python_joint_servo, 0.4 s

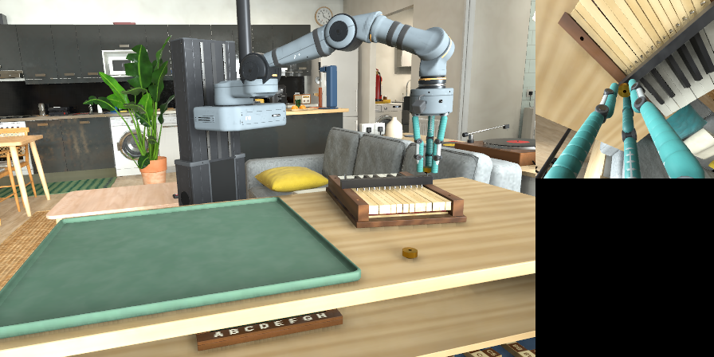R joints 6 -20 66 46 -23 80 -148, 706 106 99, 0 0 -100, -65 -76 0, 25. Torso joints 790. Base. Camera 1149 -894 303, -71 68 -21, 70 72 -4
arm.servo_j([0.098, -0.341, 1.156, 0.809, -0.397, 1.397, -2.583])
arm.gripper.move(0.025)
torso.move(0.790)
base.move(0.000, 0.000, 0.000)

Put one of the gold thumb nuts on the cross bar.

arm.servo_j([0.097, -0.339, 1.163, 0.804, -0.396, 1.393, -2.582])
arm.gripper.move(0.016)
